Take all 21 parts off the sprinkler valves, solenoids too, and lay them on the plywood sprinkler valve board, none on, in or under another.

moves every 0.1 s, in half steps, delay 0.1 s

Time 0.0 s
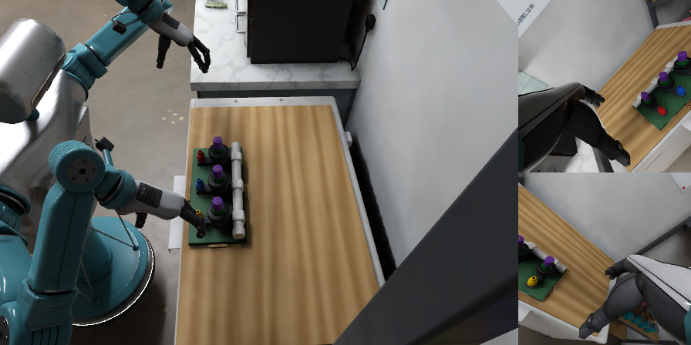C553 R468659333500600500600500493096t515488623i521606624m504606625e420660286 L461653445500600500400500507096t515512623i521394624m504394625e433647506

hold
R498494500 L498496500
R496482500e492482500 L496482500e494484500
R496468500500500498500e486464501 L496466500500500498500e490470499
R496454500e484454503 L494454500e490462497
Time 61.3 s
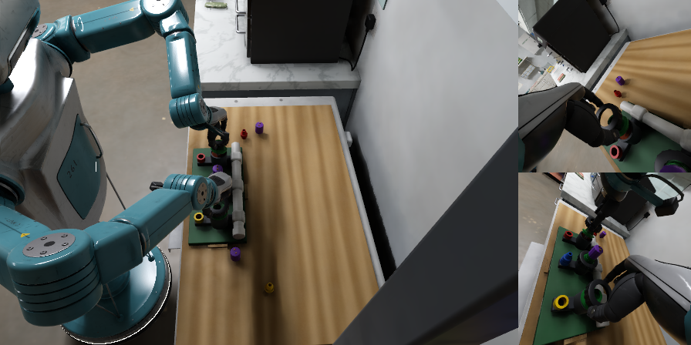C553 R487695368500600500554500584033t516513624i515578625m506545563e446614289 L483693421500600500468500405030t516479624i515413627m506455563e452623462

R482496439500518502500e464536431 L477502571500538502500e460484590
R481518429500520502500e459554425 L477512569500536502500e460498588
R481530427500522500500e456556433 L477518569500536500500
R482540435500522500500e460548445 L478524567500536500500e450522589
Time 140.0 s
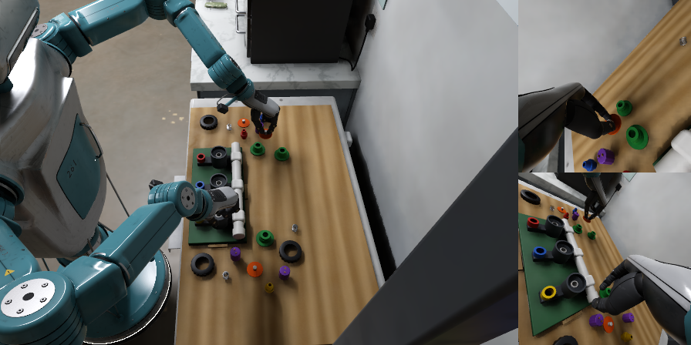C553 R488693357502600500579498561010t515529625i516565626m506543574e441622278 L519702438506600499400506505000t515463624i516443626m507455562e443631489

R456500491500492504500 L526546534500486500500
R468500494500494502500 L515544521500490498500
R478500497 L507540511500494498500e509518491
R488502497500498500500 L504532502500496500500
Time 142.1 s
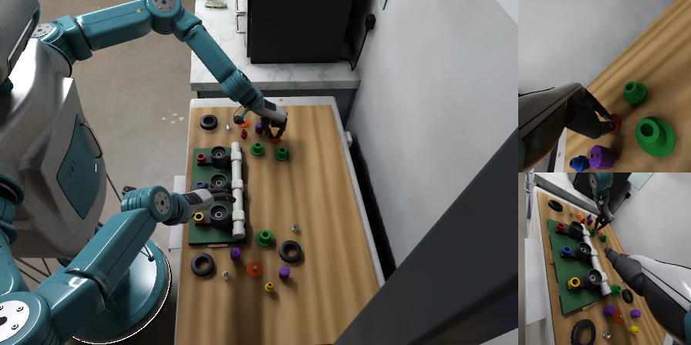C553 R477693355500600500575500567018t558600578i527636605m504631619e436623272 L525717446506600500400506493000t515463624i516443626m507455562e446640486

Rt479484510i501486508m500447442
Rt485492504i500491505
Rt494497499i500493503
Rt499497500m500500494
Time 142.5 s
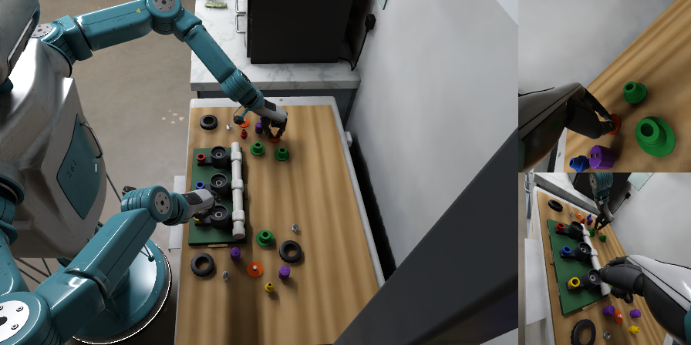C553 R477693355500600500575500567000t534581595i529615619m505539571e436623272 L525717446506600500400506493000t515463624i516443626m507455562e446640486

Rm500501495 L500502500t501494498i501506498
R500510500 Lt500498499i500502499
R500522500t499499500 L500500500t500501500i500499500
R500536500 Li500499500
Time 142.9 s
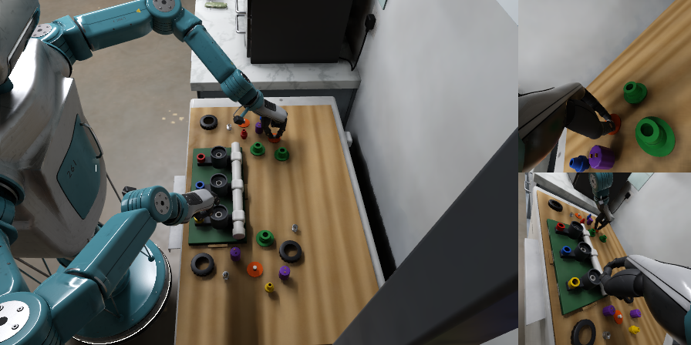C553 R477694355500600500575500567000t533578594i529610621m505540564e436624272 L525717446506600500400506494000t515463624i516443626m507455562e446640486

R500546502e514520505 L500498500t500502500i500498500
R498544502e514520507 L500492500t500503500i500498500
R500538500 L500480500t500506500i499494500m500500502
R500528498 L500464498498502502500t500504500i499496499
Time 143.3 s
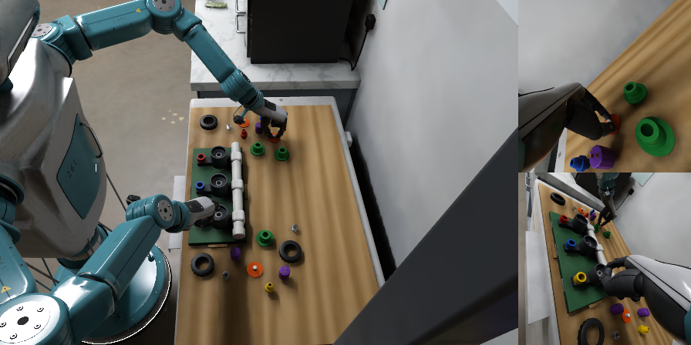C553 R477702355500600500575500567000t532578594i529610621m505540564e438628273 L525717446506600500400506493003t515466624i516441626m507455562e446640486

R500518500e504518500 L501450492494504502500m500501507
R500514500e502520498 L502446470486508501500m500501504
R500514500e500522496 L502448444482512503500m500501507
R500518500 L501460420478514505500i500501500m499500505
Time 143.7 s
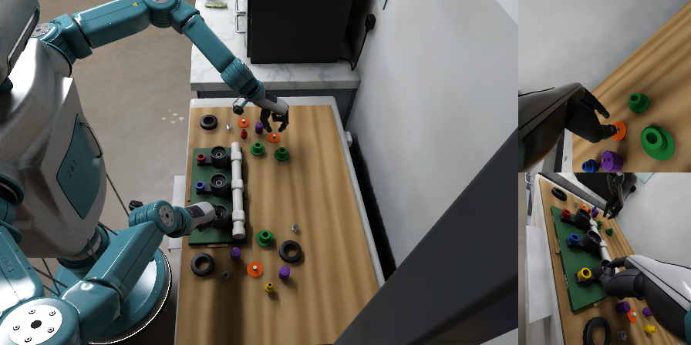C553 R477707355500600500575500567000t532578594i529610621m505540564e439632273 L525707443505600495400505496008t515469624i515436625m507456568e444635488

R500524498 L502472406476514504500m499500505
R500526498i499499501 L502488404476514506500
R500528500 L504494408478514505500e520512467
R500528500 L506498416480514505500m500500501e520512465
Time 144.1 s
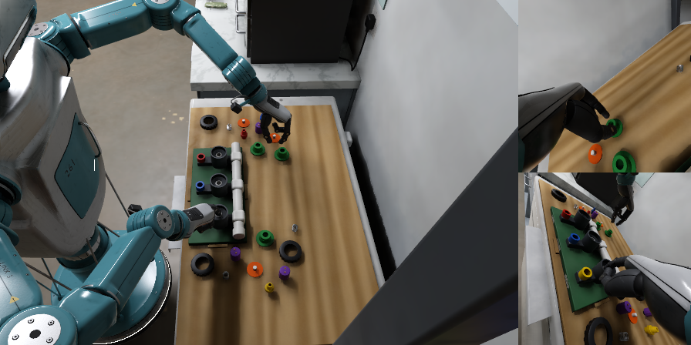C553 R477708355503600503574496567000t532578594i530611620m505540564e438635272 L524700424500598478400501506008t515469624i515437625m506457573e447635482

R500528500i499498501 L505502426482512503500
L504504436484510503500
R502526500i499497501 L506504446486508503500
L505506458488506503500
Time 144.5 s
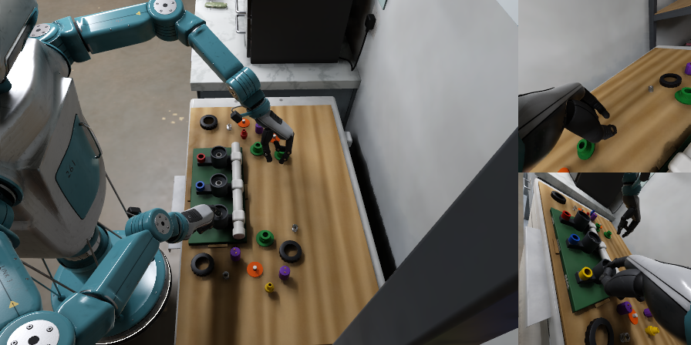C553 R477708355504600505574493567000t532578594i529611621m505540564e437637271 L524700406495594466401500515008t515470624i515437625m506457574e451639475

L504504466490504501500
Ri499497502 L504504476492504499500
L505504486
Ri499496502 L504504494
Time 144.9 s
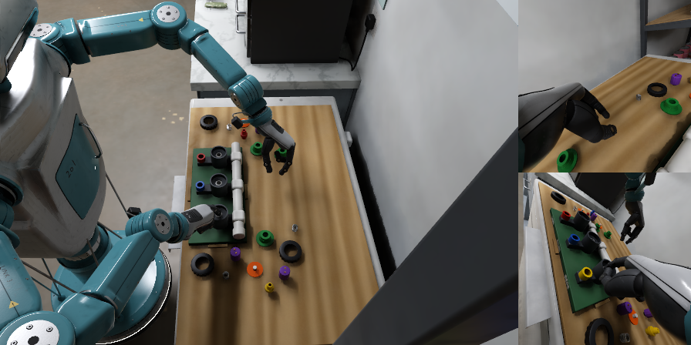C553 R477709355504600506574493567000t532578594i529611621m505540564e437637271 L524700398492591459402500519008t515470624i515437625m506457574e452642472

Ri499497501
L504502502500500502500
hold
Ri498496501
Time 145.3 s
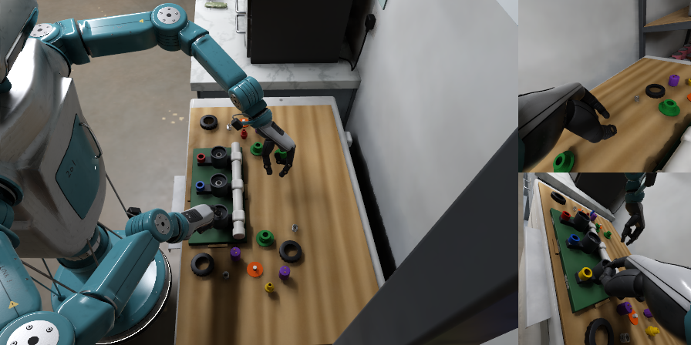C553 R477708355505600506574493567000t532578594i529611621m505540564e437637271 L524700397492591459402500519008t515470624i515437625m506457574e453642471

hold
Ri498496502
Ri499495502 L506504500
L508504501
hold
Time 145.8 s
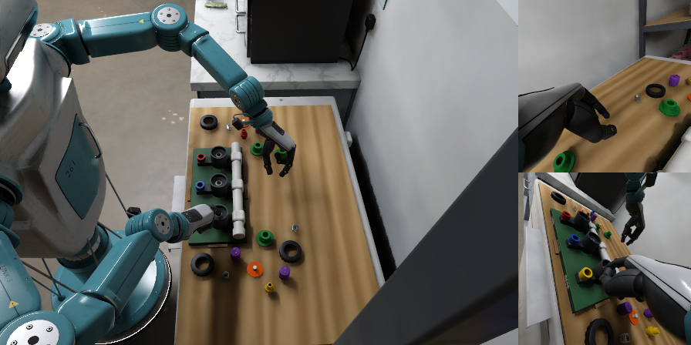C553 R477708355504600506574493567000t532578594i529611621m505540564e437637271 L524700397492591459402500519008t515470624i515437625m506457574e453643471

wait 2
R500520498
R500512498i498495502
R500504498i498495503
R500496498
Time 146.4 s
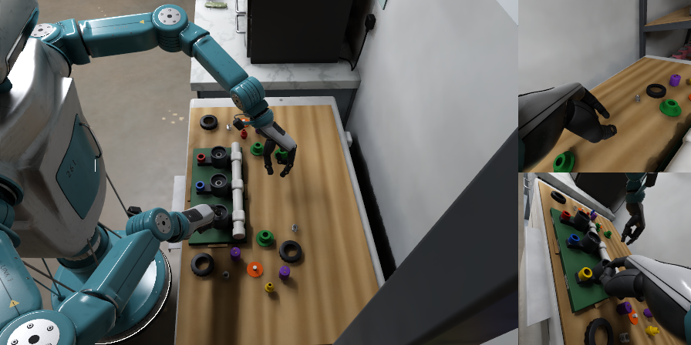C553 R477708355503600505574494567000t532578594i529611621m505540564e438636271 L525701397492591459402500519008t515470624i515437625m506457574e453643471

R500494498i498494502
R500494498i499494502
R500502498
R500512498498500502500i500497501
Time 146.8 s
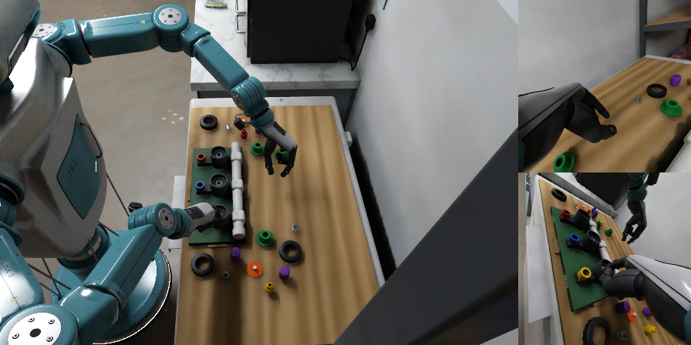C553 R477707355501600501575499567000t532578594i528607623m505540564e438634272 L525701398491591459402500519008t515470624i515437625m506457574e453643471

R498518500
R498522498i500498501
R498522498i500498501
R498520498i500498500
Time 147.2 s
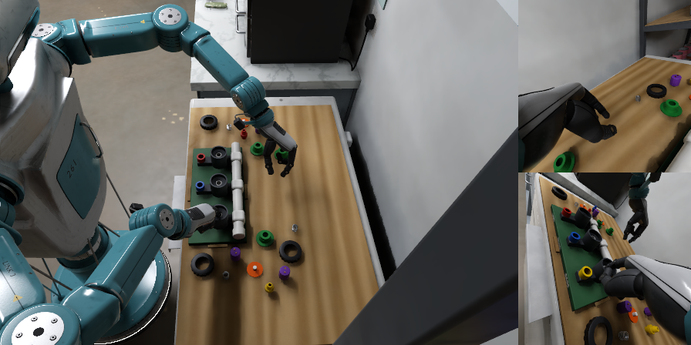C553 R477709355501600501574499567000t532578594i528610622m505540564e439635272 L525701398492591459402500519008t515470624i515437625m506457574e453643471

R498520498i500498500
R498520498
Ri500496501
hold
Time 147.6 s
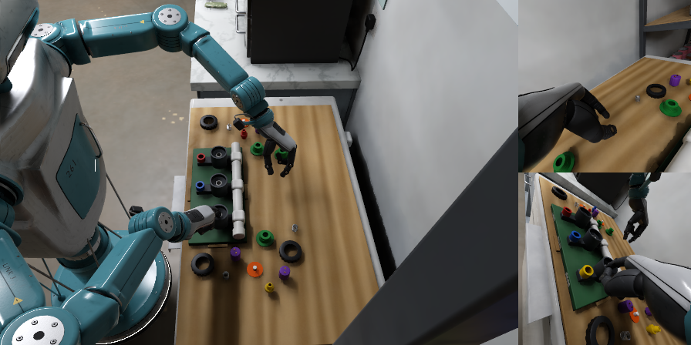C553 R477710355502600503574497567000t532578594i529611621m505540564e438636272 L525701397492591459402500519008t515470624i515437625m506457574e453643471

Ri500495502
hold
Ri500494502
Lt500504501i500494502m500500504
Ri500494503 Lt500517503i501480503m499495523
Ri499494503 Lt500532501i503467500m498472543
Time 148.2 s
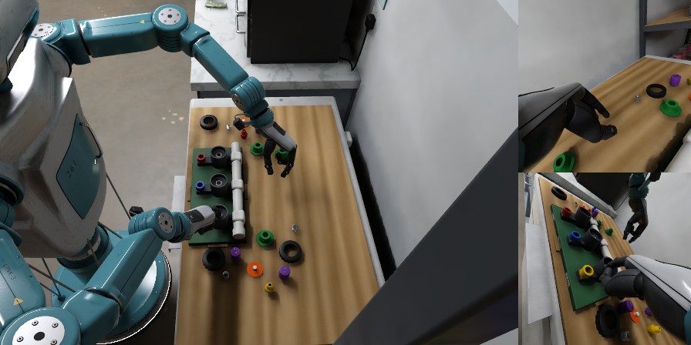C553 R477710355502600503574496567000t532578594i529610621m505540564e438637272 L525701397492591459402500519012t515472625i515433627m506457577e453643471

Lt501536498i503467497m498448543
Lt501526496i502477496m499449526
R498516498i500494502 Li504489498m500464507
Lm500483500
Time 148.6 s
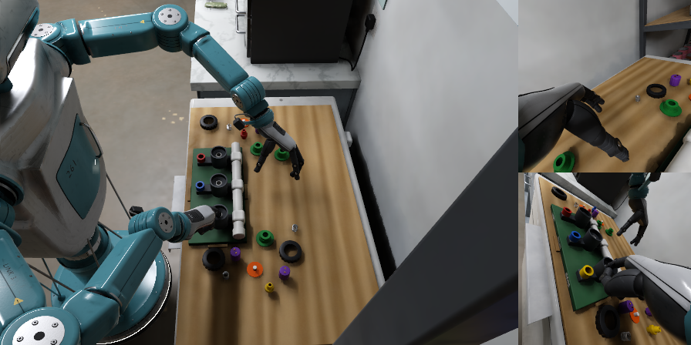C553 R477710355502600503574496567000t532578594i528610621m505540564e439637272 L525701398492591459402500519094t515509624i518396625m504405626e453643471

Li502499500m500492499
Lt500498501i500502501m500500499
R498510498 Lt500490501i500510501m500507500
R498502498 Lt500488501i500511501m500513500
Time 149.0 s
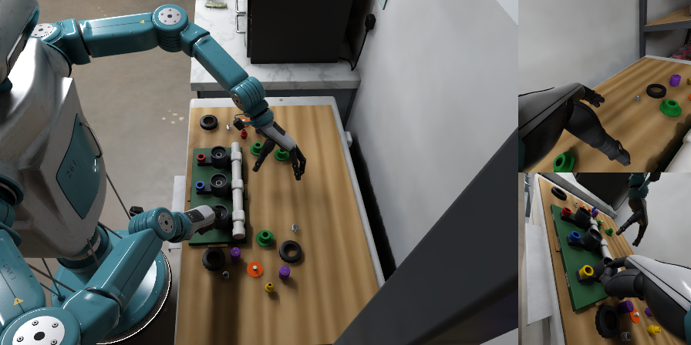C553 R477710355502600503574496567000t532578594i529610621m505540564e439637272 L525701397492591459402500519096t515511623i521396625m504396625e453643471

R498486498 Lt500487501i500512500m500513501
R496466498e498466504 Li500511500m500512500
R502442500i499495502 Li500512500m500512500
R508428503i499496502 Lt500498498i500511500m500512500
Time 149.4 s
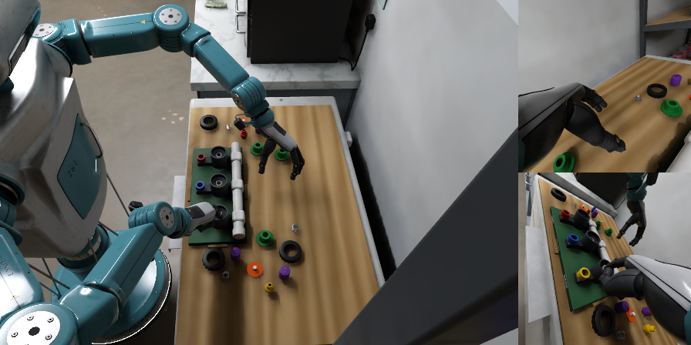C553 R477705355500600501575499567000t532578594i529609622m505540564e438633272 L525701398491591459402500519069t515496626i521413626m504412625e453643471

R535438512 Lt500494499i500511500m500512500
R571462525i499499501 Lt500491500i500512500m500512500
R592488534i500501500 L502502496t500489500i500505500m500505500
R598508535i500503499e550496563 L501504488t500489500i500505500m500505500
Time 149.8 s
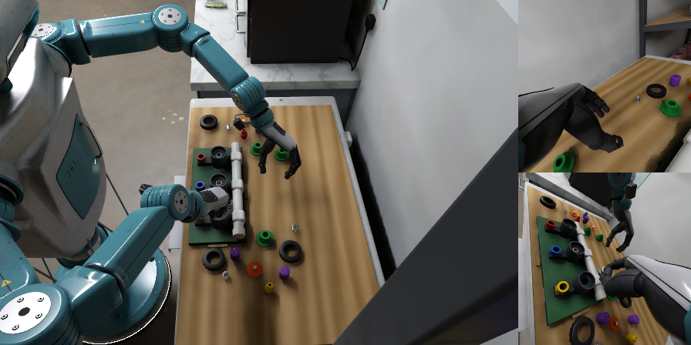C553 R487694358500600500575500567000t532578594i528605624m505540564e440625276 L525701397492591459402500519047t515489625i521427626m504427625e453643471

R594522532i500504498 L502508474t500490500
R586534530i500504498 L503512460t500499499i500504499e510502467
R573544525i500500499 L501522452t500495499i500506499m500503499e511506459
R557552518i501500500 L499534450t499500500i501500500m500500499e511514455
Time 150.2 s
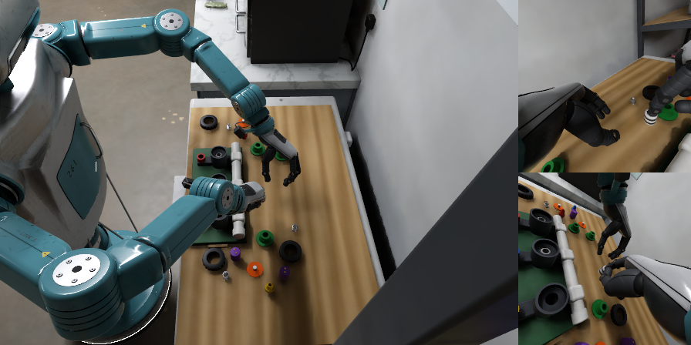C553 R507699365499600500575501567000t532578594i528609622m505540564e451627289 L525703391491591459402500520034t515480624i521431625m504430625e454643466

R537556510 L499544456t500496500i500501500m500501500
R520556505i500501500 L498546468t500499500i500497500m500499500
R508548501 L497540480t500498500i499500500
R502540500 L497534484i500498500m500499500
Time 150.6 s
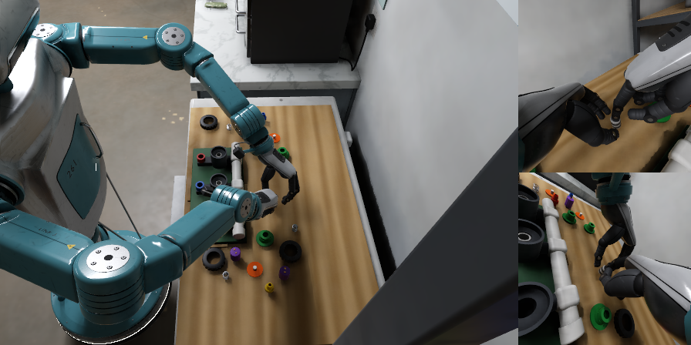C553 R514710367499600500575500567000t532578594i529609622m505540564e456634296 L525712383491591459402499520031t515477624i521431625m504431625e456648458

R500530500i500500499 L497524488
R500520500i500501499 L499516492
R502510500 L500508498
hold
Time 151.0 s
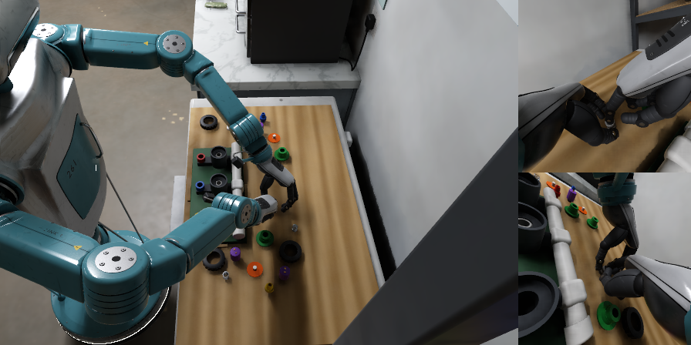C553 R514716367500600500575500567000t532578594i529610621m505540564e457638297 L524716380491591459402500520031t515476624i521430625m504430625e456651455

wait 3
Ri500499500 L500500500
L498498500
Ri501499501
L498500500
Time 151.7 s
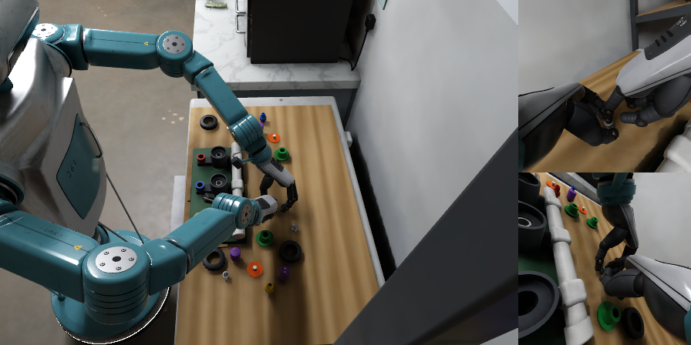C553 R514716367500600501575500567000t532578594i529610621m505540564e457638297 L524716380491591459402500520031t515476624i521430625m504430625e456651455

Ri500498501
Ri500499501
Lt500497500i500502500m500503500
Lt500495500i500504500m500504500
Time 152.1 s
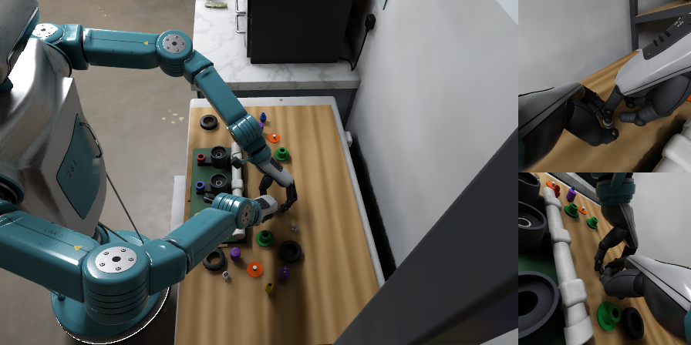C553 R514716367500600501575499567000t532578594i529610621m505540564e457638297 L524716380492591459402500520031t515476624i521430625m504430625e456651455

Lm500504500
Ri500501500 Lt500496500i500504500m500504500
Ri500501499 Lt500496500i500504500m500504500
Lm500504500
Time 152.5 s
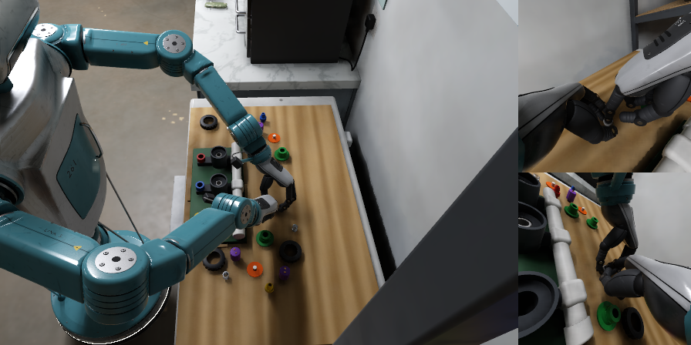C553 R514716367500600501575499567000t532578594i529610622m505540564e457638297 L524716380492591459402500519022t515471624i521434625m504435625e456651455

Lt500496500i500504500m500504500
Ri500499500 Lt500496500i500504500m500504500
Lt500501500i500504500m500504500
Lt499500500i500499500m500499500
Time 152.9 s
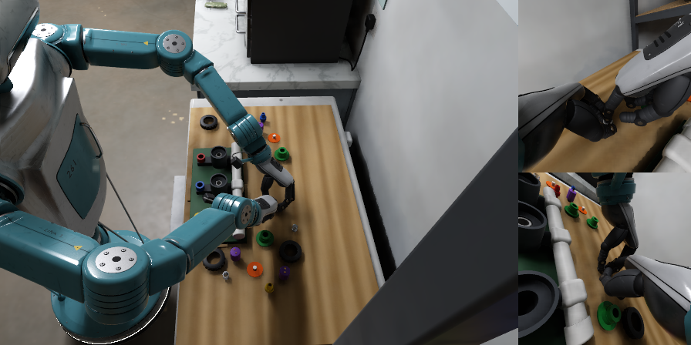C553 R514716367500600501575499567000t532578594i529611621m505540564e457638297 L524716380491591459402500519014t515468625i521439625m504440625e456651455

Lt500491497i500504498m500502499
Ri499499501 Lt502481494i499509497m500504498
Ri499498501 Lt503477492i499513495m500507497
Lt503480492i499513495
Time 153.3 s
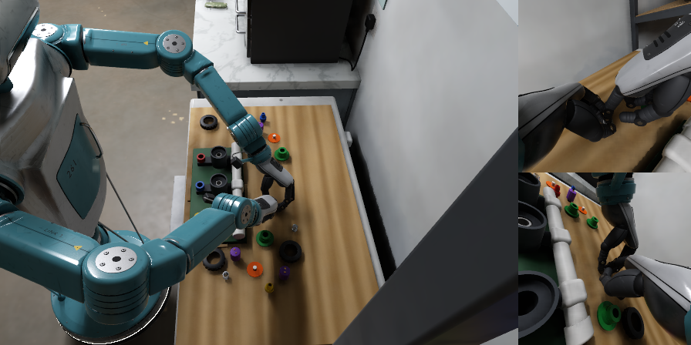C553 R514716367500600501575499567000t532578594i529611621m505540564e457638297 L524716380491591459402500520011t515466624i521440625m504440625e456651455

Lt503480493i499514495m501507497
R498500500
R498496500
R500492498 Li500513495
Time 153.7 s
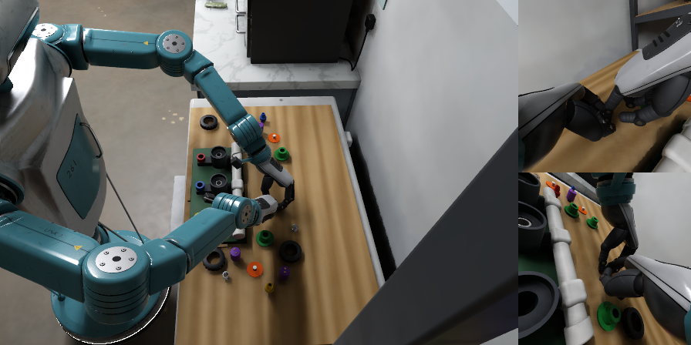C553 R514716367500600501575500567000t532578594i528610621m505540564e457638297 L524716380491591459402500520010t515466624i521440625m504441625e456651455

R500488500
R500482500i501497501
R500478500
R502476500
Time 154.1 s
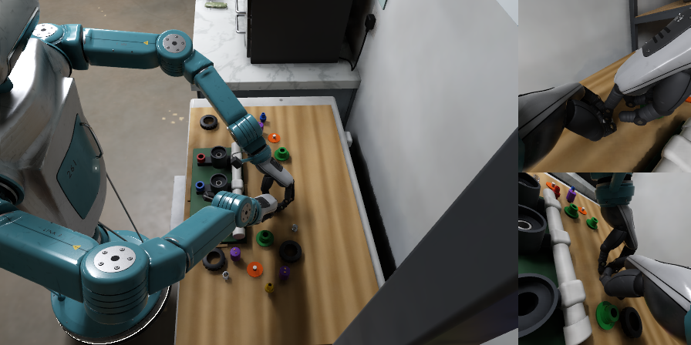C553 R514714367499600500575501566000t532578594i528611621m505540564e457637297 L524716380492591458402500520010t517466624i522441624m505442624e456651455

R500482500i501500500 Lt500483494i499510497m500505498
R500490500i500502500 Lt499487495i499507497
hold
Li499508497m500505498
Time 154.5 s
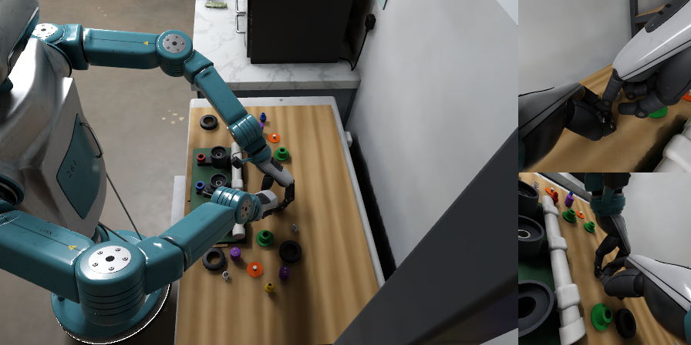C553 R514710367500600500575500567000t532578594i529609622m505540564e456635296 L524716380492591459402500519009t516465624i522441625m504441625e456651455

Lt500487496
Lt500491497i499506498m500503498
L500498500t500497499i500502499m500501499
Ri500500499 Lt500501500i500499500m500499500
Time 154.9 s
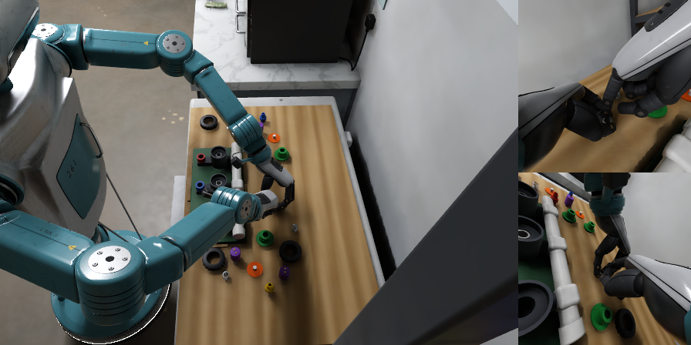C553 R514710367500600500575500567000t532578594i529610622m505540564e456635296 L524716380492591459402500519010t516465624i522440625m504441625e456651455

Lt500501500i500499500m500499500
R500498502 L500498502t500502500i500498500m500498500
R500490502 L502492504t500502500i500498500m500497500
R498480500 L501482508t500506500i500493500m500492500
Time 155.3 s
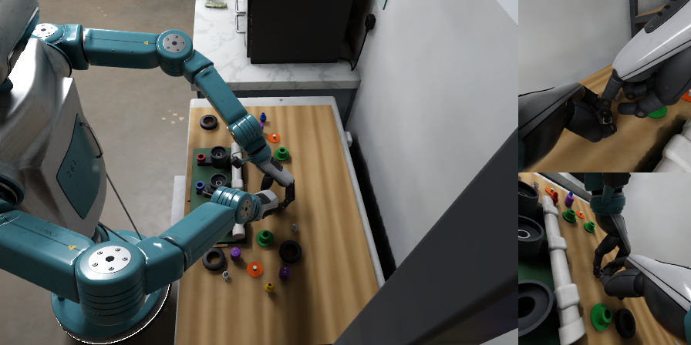C553 R514710367500600500575500567000t532578594i529610621m505540564e456635296 L524716381491591459402500520014t516468624i522438625m504439625e456651455

R492466501 L503470512t500509500i500491500m500490500
R482456507e491468491 L503462520t499508500i499494500
R461452513e489460491 L502458536i499497501
R441454518 L501460550e491468544
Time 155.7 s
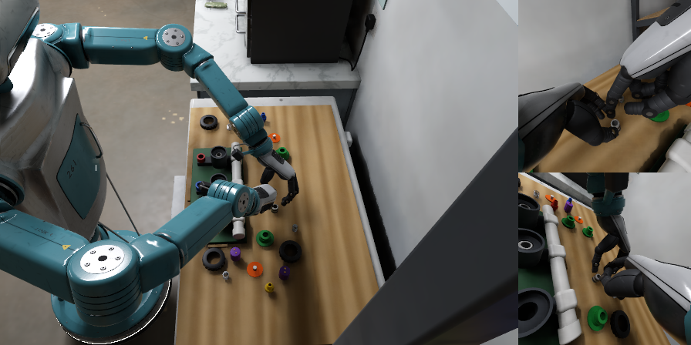C553 R512704367500600500574500567000t532578594i529610621m505540564e455631295 L525710383492591459402500519031t516476624i522430625m504430625e456648459

R422460525 L498472560
R410470528 L496486560
R410482530 L494498556
R414492528 L497502548
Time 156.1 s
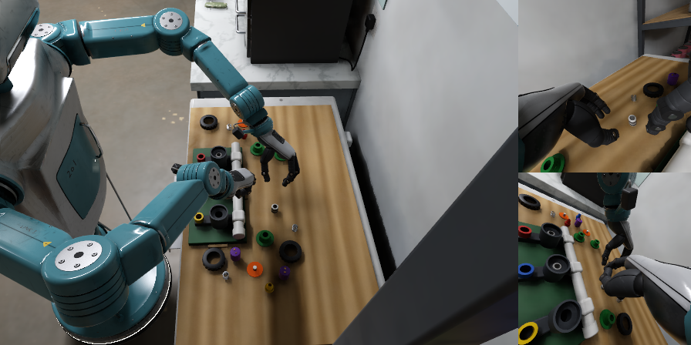C553 R496695373500600500575499567000t532578594i529610621m505540564e452623292 L524704395492591459402500519034t515477624i521429626m504429625e453643469

R422504525 L497504538
R432514522 L496504530
R451526515 L497504520
R467534510 L499502512
